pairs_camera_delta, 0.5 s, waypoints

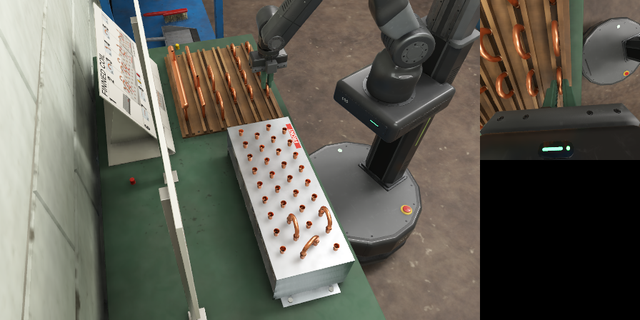R 85 -247 1329, 0 62 78, 97 -20 16, 9. Base. Camera 926, 1 -62 -78

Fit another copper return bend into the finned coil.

position x=+1 y=-12 z=-53 rotation rx=+0.0 ry=+0.3 rz=+0.4 grip=-9 | base forward=+0 left=+0 turn_left=+0.0
